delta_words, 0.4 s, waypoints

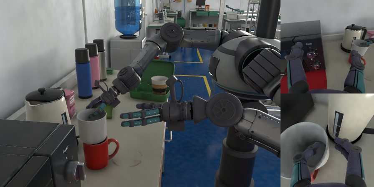R -164 355 741, -74 59 -32, -37 4 93, 26, tips 0 -19 96, 8 18 97, -8 18 97. L -13 217 458, -96 15 25, 27 14 95, 83, tips 0 50 96, 8 -49 97, -8 -49 97. Camera 515, 0 36 93, 100 0 0

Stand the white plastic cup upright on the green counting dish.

R down 2 close 10t500505500i500495500m500495500 L right 0
